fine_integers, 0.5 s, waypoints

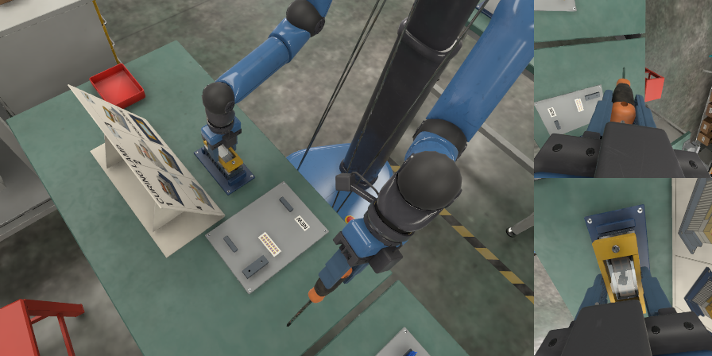R 521 -149 905, 0 0 -100, 100 -4 0, 50. L 629 319 1209, 50 0 -87, 83 -29 47, 31. Base. Camera 844 347 1824, -35 -34 -88, -76 65 5
52071,-14870,90476,-22628,-21773,41,4956,62897,31924,120940,22300,16525,5937,3088,0,0,0

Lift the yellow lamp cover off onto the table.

52039,-14925,91836,-22643,-21771,28,4466,62858,31919,120983,22290,16518,5951,46,8,-14,-1
